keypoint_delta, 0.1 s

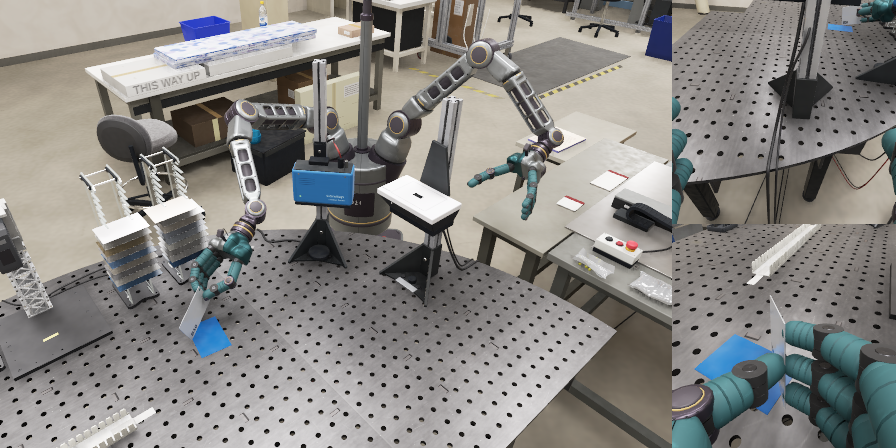R -439 1170 1241, -41 38 -83, -89 0 45, 0, tips 0 -13 230, 37 11 234, 0 11 233, -37 11 233. L 631 1026 1627, -69 38 -62, -68 -4 73, 202, tips 0 120 232, 37 -117 234, 0 -117 234, -37 -117 234. Camera 1276, 0 58 81, 100 0 0

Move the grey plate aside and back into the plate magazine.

R500487494501502501501501501t500518492i500487494m500486493r500486493 L500500500500500501500499501
